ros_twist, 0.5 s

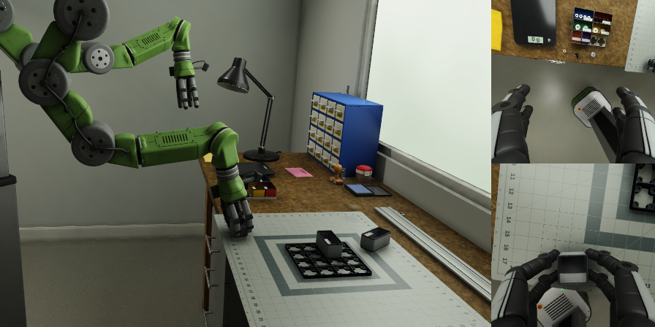R 385 -439 29, 21 -15 -97, -59 -81 0, 38, tips 19 -27 147, 18 26 147, -18 27 147, -18 -27 147. L 632 -30 292, 1 -18 -98, -65 -75 13, 126, tips 18 74 147, 18 -74 147, -18 -74 147, -18 74 147. Camera -587 -1089 528, 81 53 -26, 56 -83 5

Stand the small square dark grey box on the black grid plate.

right_twist: {linear: {x: 0.003, y: -0.041, z: 0.068}, angular: {x: 0.00, y: 0.00, z: -0.04}}
right_gripper: {position: 0.020}
right_thumb: {thumb_x: 0.000, thumb_y: 0.019, thumb_z: -0.005}
right_index: {index_x: 0.000, index_y: -0.023, index_z: -0.008}
right_middle: {middle_x: 0.000, middle_y: -0.024, middle_z: -0.009}
right_ring: {ring_x: 0.000, ring_y: 0.027, ring_z: -0.009}
left_twist: {linear: {x: 0.000, y: 0.000, z: 0.000}, angular: {x: 0.00, y: 0.00, z: 0.00}}
left_gripper: {position: 0.126}
left_thumb: {thumb_x: 0.000, thumb_y: 0.000, thumb_z: 0.000}
left_index: {index_x: 0.000, index_y: 0.000, index_z: 0.000}
left_middle: {middle_x: 0.000, middle_y: 0.000, middle_z: 0.000}
left_ring: {ring_x: 0.000, ring_y: 0.000, ring_z: 0.000}
